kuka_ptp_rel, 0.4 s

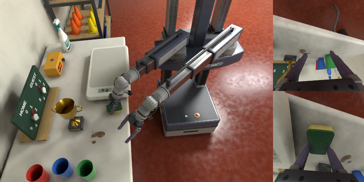R joints 50 44 44 -13 -69 32, 381 -641 18, 7 -40 -91, 98 18 0, 50. L joints -51 162 177 15 -46 -20, 588 -561 70, 30 -65 -69, 91 42 -1, 80. Torso joints 486. Camera 1046 -461 1017, -62 -1 -78, 7 100 -6

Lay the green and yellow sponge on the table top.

R: PTP_REL {A1 0.00, A2 0.1, A3 0.1, A4 0.03, A5 -0.05, A6 -0.02}
R: GRIP(78.3)
L: PTP_REL {A1 0.00, A2 0.1, A3 0.1, A4 -0.05, A5 -0.08, A6 0.03}
